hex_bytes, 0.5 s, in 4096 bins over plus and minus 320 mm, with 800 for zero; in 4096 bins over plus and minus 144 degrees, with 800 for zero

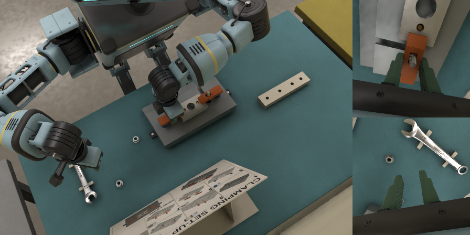R -309 871 270, 0 100 0, -98 0 20, 28. L -79 928 455, 0 100 0, 52 0 -85, 27. Base. Camera 1002, -6 90 43, 100 6 0

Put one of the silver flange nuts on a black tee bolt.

80F7AA7DC8017FE69DA268057FD78A7FF8027FA9D1800800800
